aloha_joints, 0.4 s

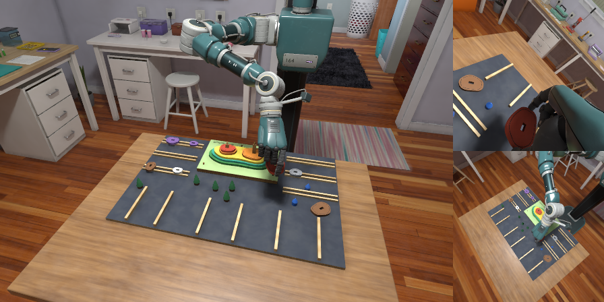R joints 99 33 -108 96 63 -55 62, 620 -29 136, 0 0 -100, 97 24 0, 43, tips 15 7 125, 15 87 125, 6 44 67, -10 41 60, -22 40 54. Torso joints 613. Camera 1282 -30 667, -78 -17 -60, -21 98 0
[1.731, 0.569, -1.880, 1.681, 1.103, -0.954, 1.083, 0.45, 0.015, 0.007, 0.125, 0.015, 0.087, 0.125, 0.006, 0.044, 0.067, -0.010, 0.041, 0.060, -0.022, 0.040, 0.054, 0.613]

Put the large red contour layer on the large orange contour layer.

[1.745, 0.550, -1.875, 1.772, 1.016, -1.201, 1.462, 0.30, 0.015, 0.012, 0.125, 0.016, 0.081, 0.126, 0.006, 0.044, 0.067, -0.010, 0.041, 0.061, -0.021, 0.040, 0.055, 0.614]
